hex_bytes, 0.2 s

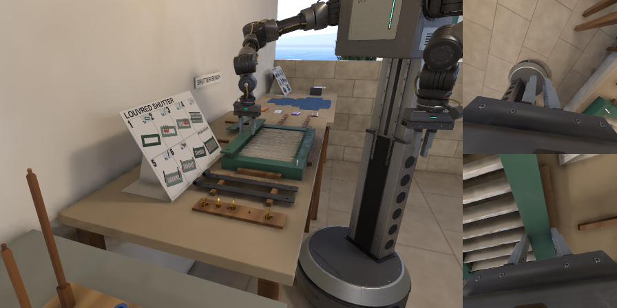R 69 366 1211, 0 100 0, -94 0 35, 44. L 526 287 739, 0 100 0, -99 0 14, 15. Base. Camera 446, 0 37 93, 100 0 0

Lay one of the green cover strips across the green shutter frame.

8057E2800800800800B09800800800800800800DD1800800800
